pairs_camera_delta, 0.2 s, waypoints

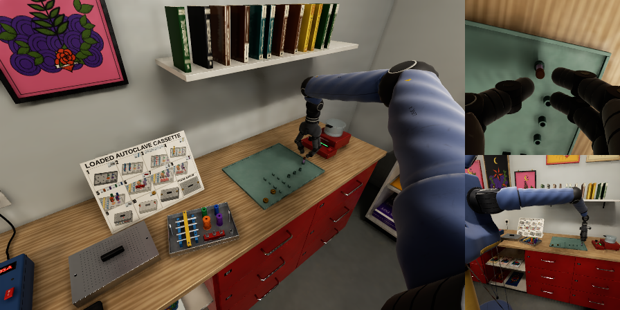R 394 -17 1142, 4 83 56, 70 37 -61, 18, tips 0 -21 176, 15 19 178, -15 20 178. Base. Camera 754, 0 -81 -59

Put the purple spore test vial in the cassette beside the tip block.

position x=-2 y=+14 z=+8 thumb thumb_x=+0 thumb_y=+0 thumb_z=+0 index index_x=+0 index_y=+0 index_z=+0 middle middle_x=+0 middle_y=+0 middle_z=+0 | base forward=+0 left=+0 turn_left=+0.0
